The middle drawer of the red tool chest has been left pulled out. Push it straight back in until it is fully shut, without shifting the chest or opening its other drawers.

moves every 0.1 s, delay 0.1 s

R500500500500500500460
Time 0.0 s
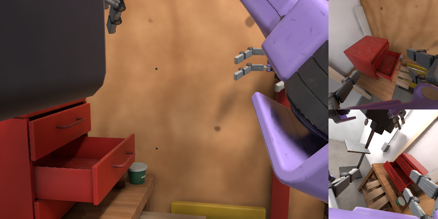C508 R559505465421537451440467573128e652546462 L454475396473550582592488537128e531446404

R494506499500502498460
R485516497499505496460
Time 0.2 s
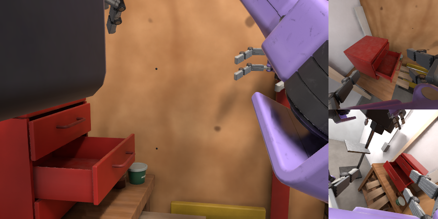C508 R559505465421537452440467573128e652546462 L454475396473550582592488537128e531446404

R475526495499508493460
R467534494499510490460
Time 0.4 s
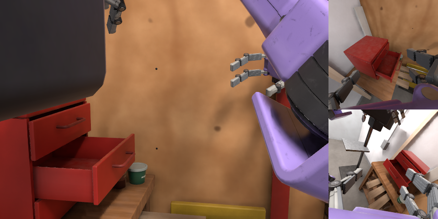C508 R554510464420540455442470576104e652547462 L454475396473550582592488537128e531446404

R464537493498511489460
R463538493498512489460
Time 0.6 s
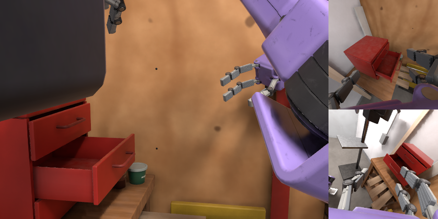C508 R547518462421547461446476580084e652547462 L454475396473550582592488537128e531446404

R462538494499512489460e485504503
R462538495499512490460
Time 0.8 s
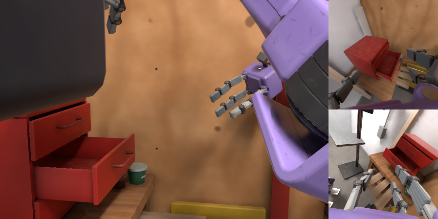C508 R538526461422553467451481585050e650547462 L454475396473550582592488537128e531446404

R462538495498513489460
R461537494498513489500
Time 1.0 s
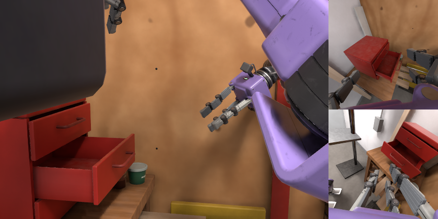C508 R530535460424559473458486590017e645548463 L454475396473550582592488537128e531446404

R461536495499512489500
R460536496499512489500
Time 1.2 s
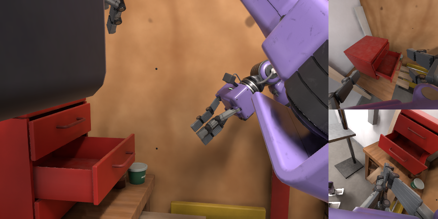C508 R521543458427565479465491593000e639548465 L454475396473550582592488537128e531446404

R459535497499512489500
R459534498499512489500e453506498
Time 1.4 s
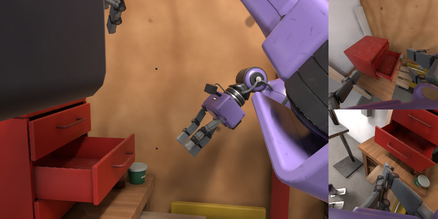C508 R512551457431571485473495596000e630549466 L454475396473550582592488537128e531446404

R462530499499512490500
R466525500499510492500
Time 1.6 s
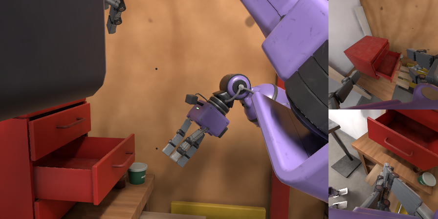C508 R503558457436576489481498598000e620550465 L454475396473550582592488537128e531446404

R473517501500508494500
R480512502500506495500
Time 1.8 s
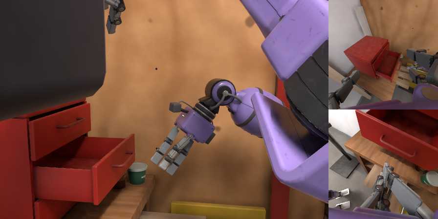C508 R496563457440580493488499599000e611550464 L454475396473550582592488537128e531446404

R488506502500503497500
R495502501500501499500
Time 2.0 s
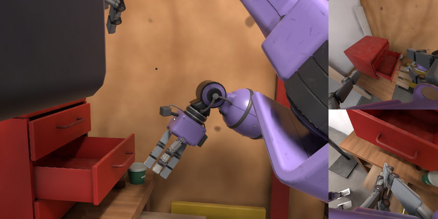C508 R492566457443582495491500600000e606549464 L454475396473550582592488537128e531446404

hold
R501500500
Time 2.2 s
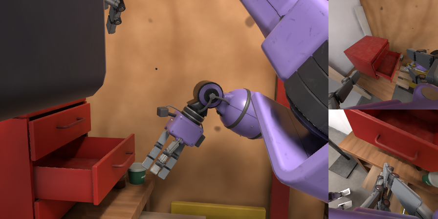C508 R492566457443582495492500600000e604549464 L454475396473550582592488537128e531446404

hold
hold
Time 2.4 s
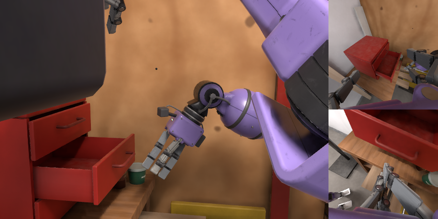C508 R492566457443582495492500600000e604549464 L454475396473550582592488537128e531446404

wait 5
R498500500
R490500502
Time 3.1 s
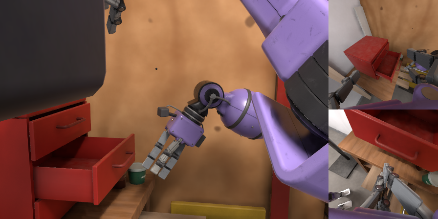C508 R492566457443582495492500600000e604549464 L454475396473550582592488537128e531446404

R481500503500501500500
R476500503
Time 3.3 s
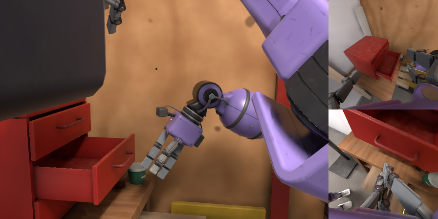C508 R490566458443582495492500600000e602549463 L454475396473550582592488537128e531446404

R475499503
R473499504
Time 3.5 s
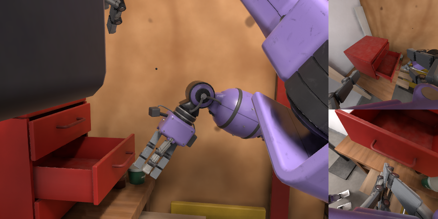C508 R485566459443582496493500600000e598548463 L454475396473550582592488537128e531446404

R469499505
R462499506
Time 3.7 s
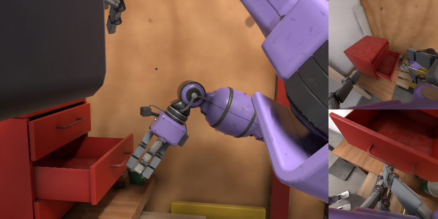C508 R479566459443582496493500600000e592546462 L454475396473550582592488537128e531446404

R457499507
R456499508
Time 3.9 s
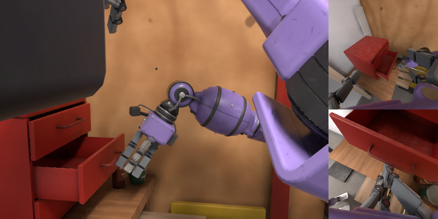C508 R471566461443582495492501600000e585543460 L455475396473550582592488537128e531446404

R458499507
R463499506
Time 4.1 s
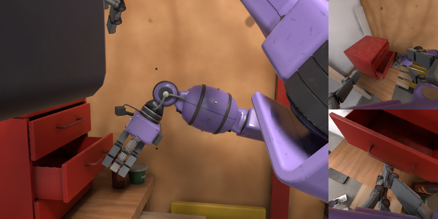C508 R461566463444582495492501600000e576539457 L454475396473550582592488537128e531446404

R469498505
R477498504
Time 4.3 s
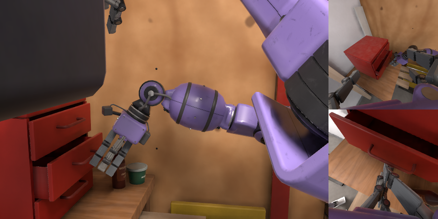C508 R453566464444583495492501600000e568534454 L454475396473550582592488537128e531446404

R485498503
R493498501
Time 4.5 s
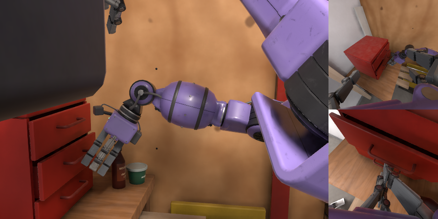C508 R447566465444583495492501600000e563531451 L454475396473550582592488537128e531446404

hold
hold
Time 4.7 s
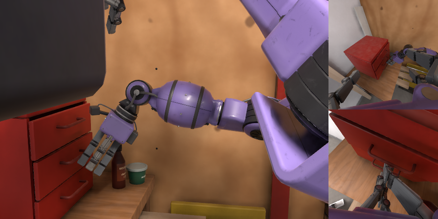C508 R446566465444582495492500600000e561530450 L454475396473550582592488537128e531446404

hold
hold
hold
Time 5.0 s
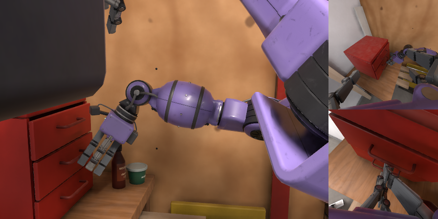C508 R446566465443582496493500600000e562530450 L454475396473550582592488537128e531446404

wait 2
R499499500
R498499501
hold
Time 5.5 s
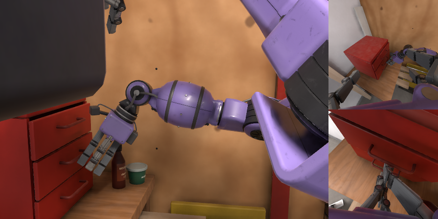C508 R445566465443582496493500600000e562530450 L454475396473550582592488537128e531446404

R498498500
R497498501
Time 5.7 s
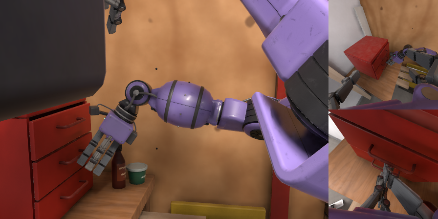C508 R445566465443582496493500600000e561530449 L454475396473550582592488537128e531446404

hold
R498498500
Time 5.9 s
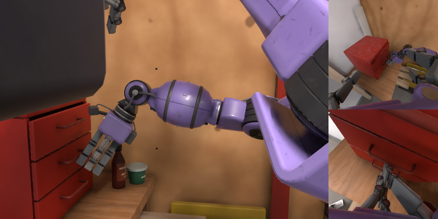C508 R445566465443582496493500600000e561529449 L454475396473550582592488537128e531446404

R497499500
R496499500
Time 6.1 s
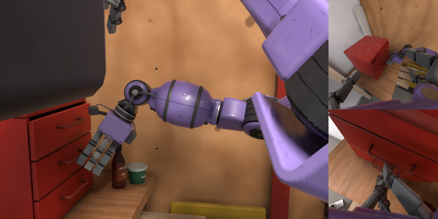C508 R445566465443582496493500600000e560529449 L454475396473550582592488537128e531446404

R499500500500500500500
hold
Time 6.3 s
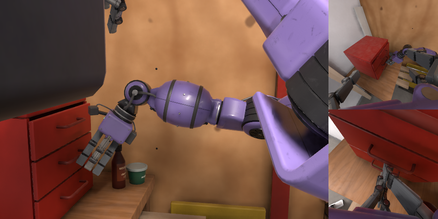C508 R445566465443582496493500600000e560529449 L455475396473550582592488537128e531446404

R499499500
hold
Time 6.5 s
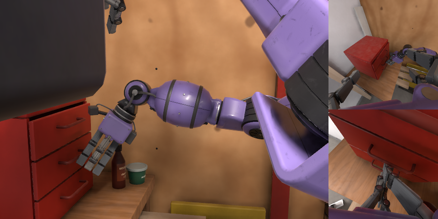C508 R445566465444582496493500600000e560529449 L454475396473550582592488537128e531446404

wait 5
R499499500500500501500
hold
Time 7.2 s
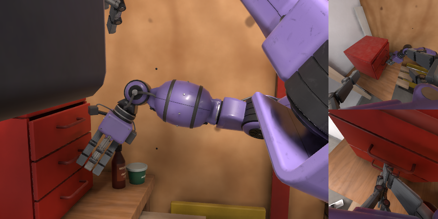C508 R445566465444582496493500600000e560529449 L454475396473550582592488537128e531446404

hold
hold
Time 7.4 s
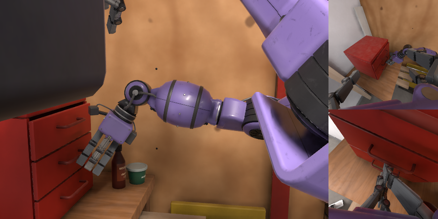C508 R445566465443582496493500600000e561529449 L454475396473550582592488537128e531446404

R510498498500500501540
R523497496500500501540
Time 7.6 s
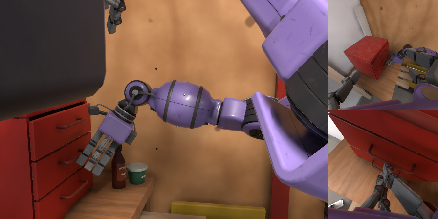C508 R445566465443582496493500600000e561529449 L454475396473550582592488537128e531446404

R537497495500500500540
R544494493499500499540
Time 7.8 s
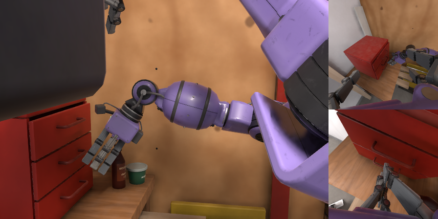C508 R451565464442582496493499600000e566532452 L454475396473550582592488537128e531446404

R545490493499500499540
R542487493499499499540
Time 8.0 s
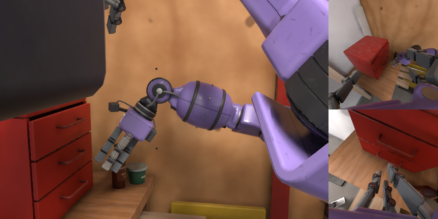C508 R461562463442582497493499600023e575536457 L454475396473550582592488537128e531446404

R534487494499499499540
R524489496499499499540
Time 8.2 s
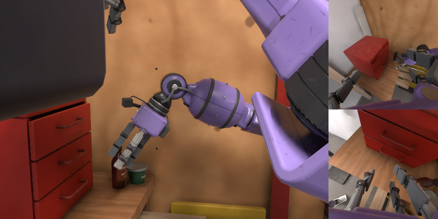C508 R469559461442581496493499600056e583538461 L454475396473550582592488537128e531446404

R512494498500500499540
R504499499500500499540
